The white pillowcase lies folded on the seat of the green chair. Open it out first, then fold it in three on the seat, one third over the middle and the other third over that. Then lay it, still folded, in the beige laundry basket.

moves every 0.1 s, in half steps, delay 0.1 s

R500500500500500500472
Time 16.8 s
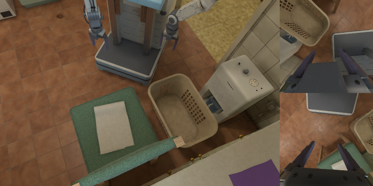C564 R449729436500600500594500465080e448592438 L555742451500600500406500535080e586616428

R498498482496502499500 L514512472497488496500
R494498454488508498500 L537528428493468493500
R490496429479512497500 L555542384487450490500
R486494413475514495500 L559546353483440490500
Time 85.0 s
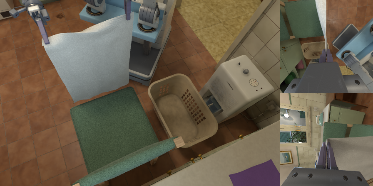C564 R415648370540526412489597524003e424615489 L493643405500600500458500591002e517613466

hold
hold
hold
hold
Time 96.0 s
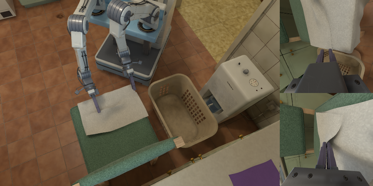C564 R450773344536547420480588543003e429677428 L503769384528575440469566568016e483648420

R506440487488484528500
R508430485484482532500
R508426483484480534500
R508428483484480534500
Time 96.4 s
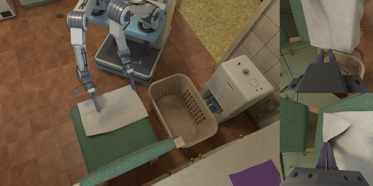C564 R451766342537547420468587536003e429672429 L503769384528575439469566568016e483648420

R506444487488484528500
R503466494
hold
R500494498
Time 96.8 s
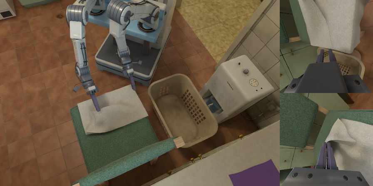C564 R452757340536547420451583527002e430665431 L503769384528575439469566568016e483648420

hold
hold
hold
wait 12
R496474497493492507500
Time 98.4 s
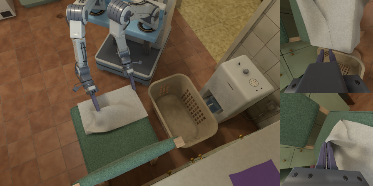C564 R452756340536547420450583526002e430665432 L503769384528575439469566568016e483648420

R493450493486486514500
R488428489479480521500
R488426489479478523500
R493444491482482517500
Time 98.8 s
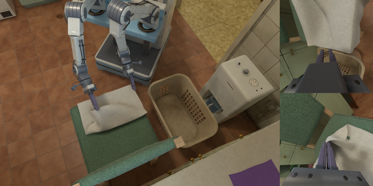C564 R450749339539544419443581517002e429662433 L503769384528575439469566568016e483648420

R497466494
hold
hold
R498498500
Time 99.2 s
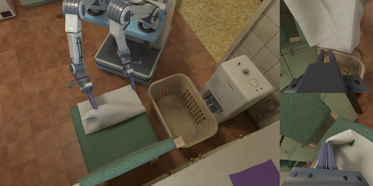C564 R450744338541541419438578508002e428659434 L503769384528575439469566568016e483648420

hold
hold
hold
hold
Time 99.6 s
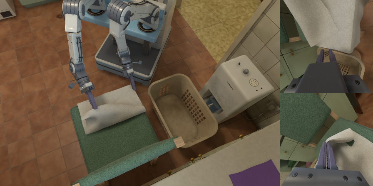C564 R450743338541541419438578508002e427659434 L503769384528575439469566568016e483648420

hold
hold
hold
hold
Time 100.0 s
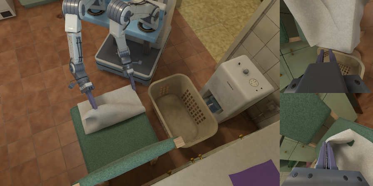C564 R450743338541541419438578508002e427659434 L503769384528575439469566568016e483648420

hold
hold
hold
hold
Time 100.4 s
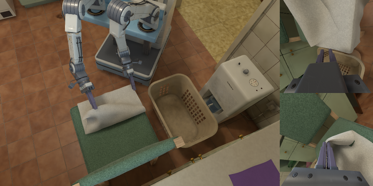C564 R450743338541541419438578508002e427659434 L503769384528575439469566568016e483648420

hold
hold
hold
hold
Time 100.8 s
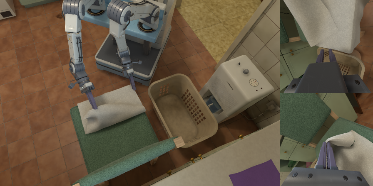C564 R450743338541541419438578508002e427659434 L503769384528575439469566568016e483648420

hold
hold
hold
hold
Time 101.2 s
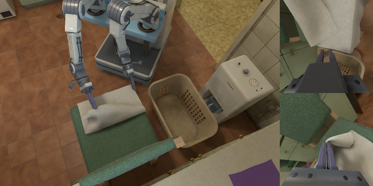C564 R450743338541541419438578508002e427659434 L503769384528575439469566568016e483648420

hold
hold
hold
hold
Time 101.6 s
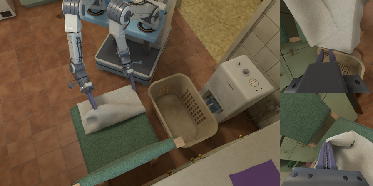C564 R450743338541541419438578508002e427659434 L503769384528575439469566568016e483648420

hold
hold
hold
hold
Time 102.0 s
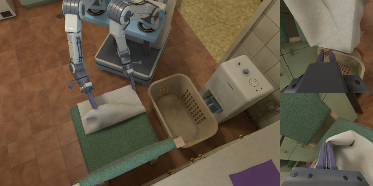C564 R450743338541541419438578508002e427659434 L503769384528575439469566568016e483648420

hold
R496502501
R478512505
R457524510502502500500
R439532514502502498500
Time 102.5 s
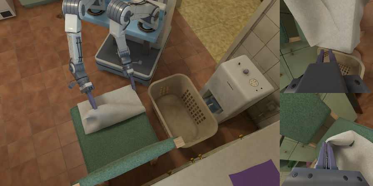C564 R449744338541541419438578508002e427659434 L503769384528575439469566568016e483648420

R432538517501502496500
R430540520503504494500
R436542521505506491500
R453546523508510485500
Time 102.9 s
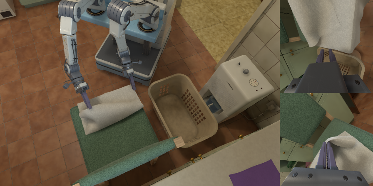C564 R439749340541542419440579510002e421662434 L503769384528575439469566568016e483648420

R469550524513516478500
R492554527516520472500
R512554529520524467500
R532554530521524465500
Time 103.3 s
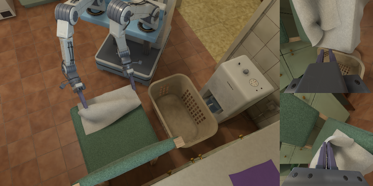C564 R433756344540542418449584518002e417666433 L503769384528575440469566568016e483648420

R546554530523524463500
R554552527523524465500
R558550523524522467518
R543536516519516475500
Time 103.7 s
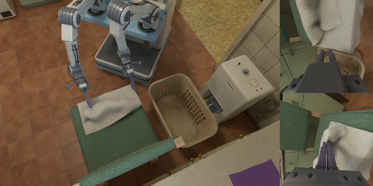C564 R439765349538544419468589534002e421670431 L503769384528575439469566568016e483648420

R524518513510508487509
R508504511
R496494517
R486484534
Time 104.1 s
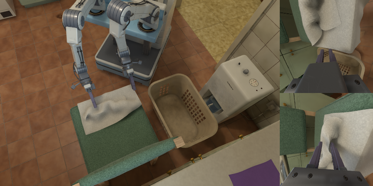C564 R444769351537547420480588542028e424671430 L503769384528575439469566568016e483648420

R475476554
R469470569
R467470571
R475478554
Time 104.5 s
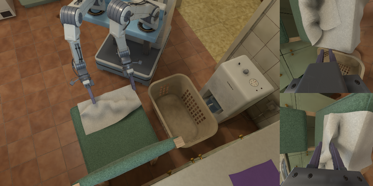C564 R441766357537547420480588542028e422667432 L503769384528575439469566568016e483648420

hold
hold
hold
hold
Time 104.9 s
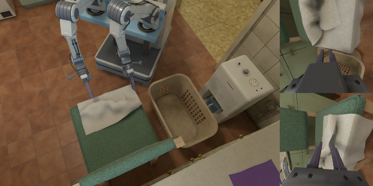C564 R438764364537547420480588542028e419663434 L503769384528575440469566568016e483648420

hold
R488504489508506503488 L490504499519500508500
R477508479515512504500 L482506498539500517500
R470508472519514506500 L475506497554500523500
R470510472519516506500 L475506497556500525500
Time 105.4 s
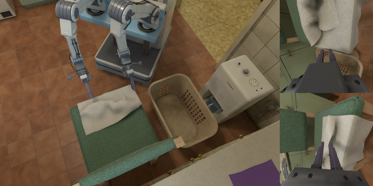C564 R437764363535549420480587545016e419662434 L502769384526579445467561572016e486645420

R472510475517514506500 L475504497552500523500
R479508481515510506500 L478502499539500521500
R484506486511508505500 L479502497529502518500
R487504490508506503500 L484502498522502513500
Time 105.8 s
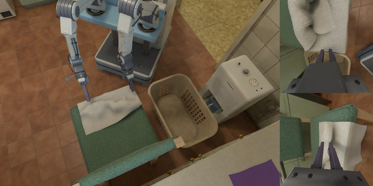C564 R433766359527558423481582554016e420660435 L499770384516594470461534585016e496639420

R489504491506506503500 L487502496520502511500
R489504491506506503500 L489502495517500510500
R489504491506504503500 L492502497517500508500
R488506489506504503500 L490504497517500510500
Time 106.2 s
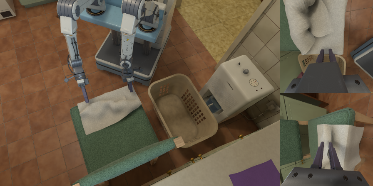C564 R431766358524561425482579558016e421660435 L497771383510598480459522589016e499639419

R488512487508506503500 L488512500524500511500
R486520488510508503500 L484520500528500512500
R486534488 L484532500526502513500
R489548491506504501500 L486546502520502511500
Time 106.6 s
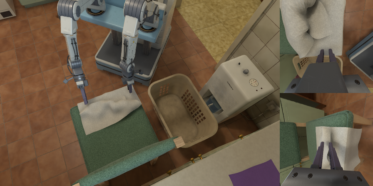C564 R429768356521565427482576562016e421661434 L495772383505599491458510590016e501641416

R493552495 L490550501
R498544498502502502500 L496544501
R501528496 L499528496
R505516491 L503516492
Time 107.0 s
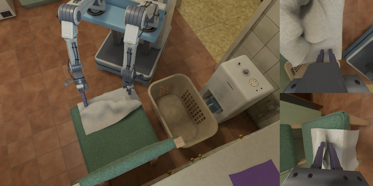C564 R427775355519567428483574565016e421666432 L494779383500600500458500591016e502648411

R508506483 L508506485
R512502472 L513506474
R517502463 L517506461
R522502453 L522506451
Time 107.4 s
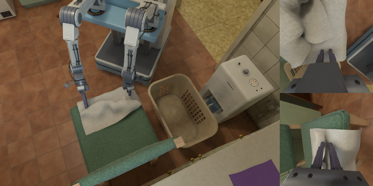C564 R428777353518567428483574565016e422668431 L494780381500600500458500591016e502649410

R523502448 L525506446
R527502444 L528506442
R526502442 L528506442
R526502442 L528506442
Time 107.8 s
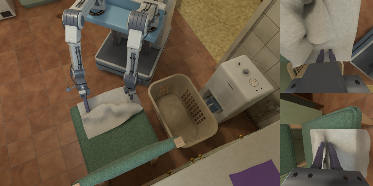C564 R432777345518567428483574565016e425671430 L498780374500600500458500591016e505652407

R526502442 L528506442
R526502442 L528506442
R526502442 L528506442
R526502442 L528506440
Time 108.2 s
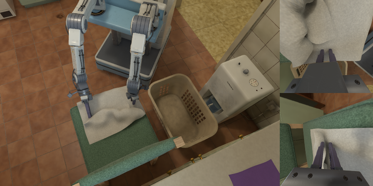C564 R436777337518567428483574565016e428676428 L502780365500600500458500591016e509655405

R522502453 L524506450
R514502468
hold
hold
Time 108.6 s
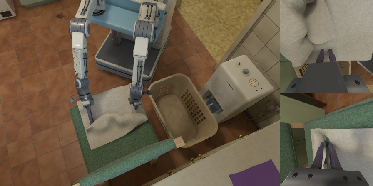C564 R439777329518567428483574565016e430682427 L505780357500600500458500591016e511659402

hold
R500502500
hold
hold
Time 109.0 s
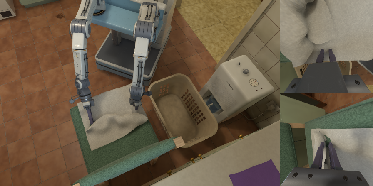C564 R439777328518567428483574565016e430683427 L505780357500600500458500591016e511659402

hold
hold
hold
hold
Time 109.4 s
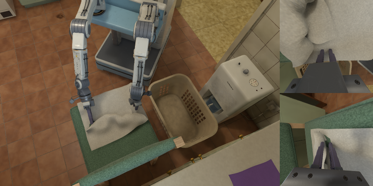C564 R439777328518567428483574565016e430683427 L505780357500600500458500591016e511659402

hold
hold
hold
hold
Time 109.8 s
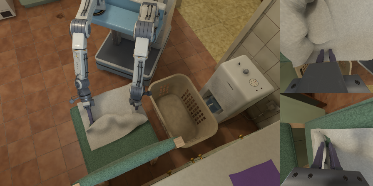C564 R439777328518567428483574565016e430683427 L505780357500600500458500591016e511659402

hold
hold
hold
hold
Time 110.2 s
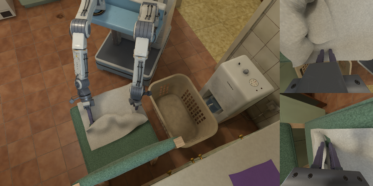C564 R439777328518567428483574565016e430683427 L505780357500600500458500591016e511659402

hold
hold
hold
hold
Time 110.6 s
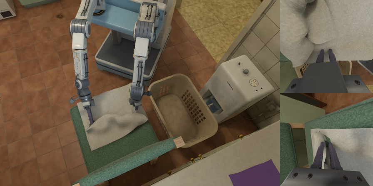C564 R439777328518567428483574565016e430683427 L505780357500600500458500591016e511659402

hold
hold
hold
hold
R505502493 L505506491
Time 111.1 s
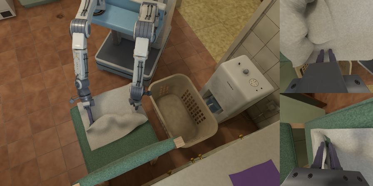C564 R439777328518567428483574565016e430683427 L505780357500600500458500591016e511659402

R508502485 L508506485
R513502476 L511508478
R513500474 L511506478
R509492481 L508498483
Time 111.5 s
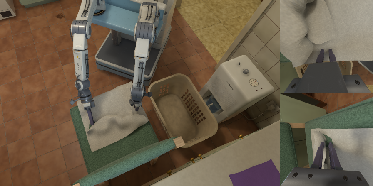C564 R441777326518567428483574565016e431684427 L506780355500600500458500591016e512660402

R503480492500500500512 L505482491500500500528
R488456514 L503444508
R473442538500498498517 L500410528502498498500
R460434560496496499500 L487426570510494485500
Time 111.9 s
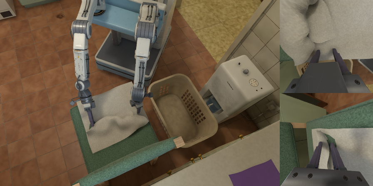C564 R441773325518567428483574565042e432684427 L507776354500600500458500591044e513659402

R450446577494494497500 L477466612520490471500
R444468592492492497500 L473504645524488454500
R439482599490490497500 L481514658520486441500
R438492605488488498500 L495510654511488432500
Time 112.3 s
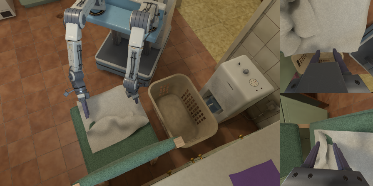C564 R433765337522565427482576562045e426670430 L504770370514599510454498589044e507650408

R436498608487488496500 L507500642499492430500
R436500608487488496500 L517490623484496429500
R436500608489488495500 L522484602471502433500
R439502605489486495500 L518482576458510441500
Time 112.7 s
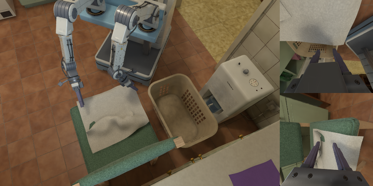C564 R424765353528559424480581556045e416663434 L505770392549587511453516587044e491650414

R443508603489486495500 L514482557449516448500
R450530590491490495500 L501484538440524462500
R460552574494492497500 L487488526436530474500
R471580554 L470496516432536491500
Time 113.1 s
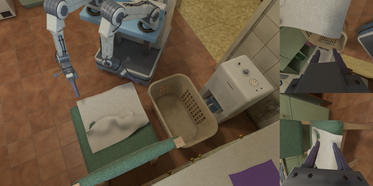C564 R415767368534554423478584550045e404662439 L507768401570570484469549581044e475652423

R481594537 L455504512434542503500
R489576522 L439516514438544518500
R495548511 L426526522444548532500
L414538534454548545500
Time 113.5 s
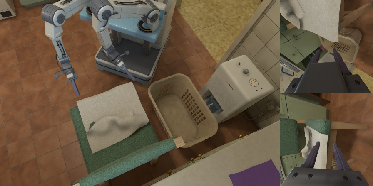C564 R412779374535553423478585548045e397673438 L500768403562558447485575564044e461657434

L409548543467548551500
L430560536479534541500
R500500500 L459568522490520528500
L485554508
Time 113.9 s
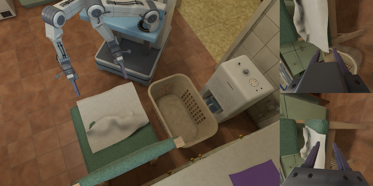C564 R412781374535553423478585549045e397675438 L488775408534557425481582554044e448667449

L496534501
hold
hold
hold
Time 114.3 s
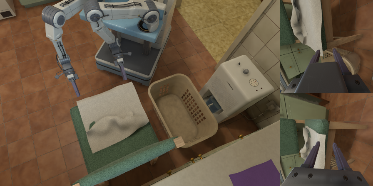C564 R412781374535553423478585549045e397675438 L487781409530557424479582553044e445675450

hold
R510506472 L519506475
R519512447 L538512451
R529512428 L547514433
R531508427 L545508431
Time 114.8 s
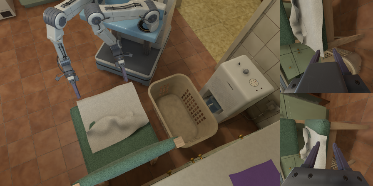C564 R413782370535553423478585549045e398676437 L490782405530557424478582553044e447676446

R527502444 L531502445
R517496461498500500496 L519498463500500500496
R509490481 L507490481
R503484494498500500481 L503484494500500500481
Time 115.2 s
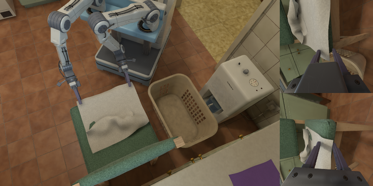C564 R417782362535553423478585548041e403679434 L494783397530557424478582553040e454677432

R500480502500500500500 L500480500
R498478502500500500490 L498482502500500500478
R499482504500500500478 L497482505
R498484502 L498492500
